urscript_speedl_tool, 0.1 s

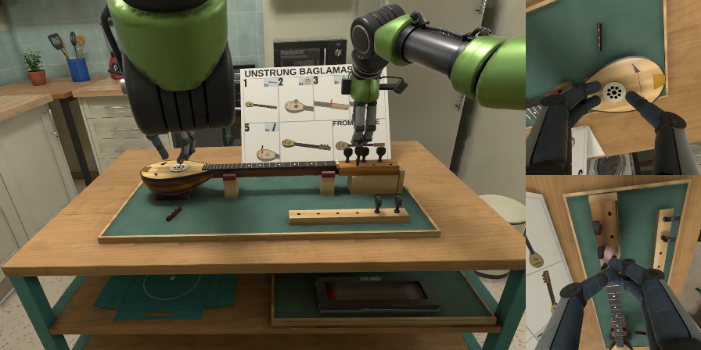R 205 262 702, 1 100 0, -3 0 -100, 0, tips 0 -1 142, 12 1 144, -12 2 144. L -219 284 710, 0 100 0, -92 0 39, 34, tips 0 26 145, 12 -25 146, -12 -25 147. Base. Camera 1289, -2 44 90, 100 5 0

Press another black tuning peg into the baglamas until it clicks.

speedl(in_tool([0.003, -0.004, 0.008, 0.00, 0.00, 0.00]), a=5) # right
rq_move(255) # right
set_thumb([0.000, 0.000, 0.000]) # right
set_index([0.000, 0.000, 0.000]) # right
set_middle([0.000, 0.000, 0.000]) # right
speedl(in_tool([0.000, 0.000, 0.000, 0.00, 0.00, 0.00]), a=5) # left
rq_move(187) # left
set_thumb([0.000, 0.000, 0.000]) # left
set_index([0.000, 0.000, 0.000]) # left
set_middle([0.000, 0.000, 0.000]) # left
set_base([0.000, 0.000, 0.00])
